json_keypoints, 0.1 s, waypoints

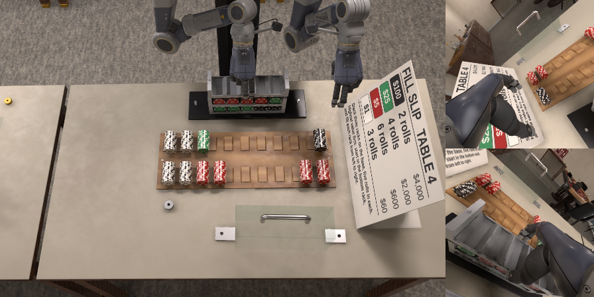R 273 31 129, 0 0 -100, 100 2 0, 69, tips 16 6 124, 24 90 125, 7 90 125, -10 42 56, -22 42 51. L 350 285 212, 0 0 -100, -100 0 0, 82, tips 15 2 125, 24 -95 125, 7 -95 125, -10 -40 66, -21 -39 60. Base. Camera 1061 -5 1303, -43 -3 -90, -1 100 -3
{"right": {"points": [272.6, 31.0, 249.0, 228.2, 30.7, 129.0, 317.1, 32.2, 129.0], "thumb": [15.6, 5.7, 124.4], "index": [24.1, 89.6, 125.5], "middle": [6.7, 89.6, 125.1], "ring": [-10.4, 42.2, 55.8], "little": [-21.9, 41.9, 50.8]}, "left": {"points": [349.5, 284.7, 332.4, 298.8, 284.5, 212.4, 400.5, 284.6, 212.5], "thumb": [14.7, 1.5, 124.6], "index": [24.0, -95.1, 125.4], "middle": [6.8, -95.2, 125.5], "ring": [-10.1, -40.0, 65.7], "little": [-21.3, -39.0, 59.7]}, "base": [0.0, 0.0, 0.000]}

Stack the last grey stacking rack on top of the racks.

{"right": {"points": [272.6, 30.9, 250.2, 235.4, 30.4, 130.2, 309.9, 31.0, 130.2], "thumb": [17.3, 37.6, 120.0], "index": [22.8, 73.7, 125.1], "middle": [6.2, 72.8, 122.9], "ring": [-10.6, 42.4, 55.7], "little": [-21.5, 41.9, 50.7]}, "left": {"points": [349.5, 285.1, 332.2, 297.9, 285.2, 212.3, 400.8, 285.2, 212.2], "thumb": [14.6, 1.4, 124.6], "index": [23.9, -95.3, 125.3], "middle": [6.7, -96.1, 125.4], "ring": [-10.1, -40.1, 65.2], "little": [-21.2, -39.4, 59.1]}, "base": [0.1, 0.0, 0.001]}
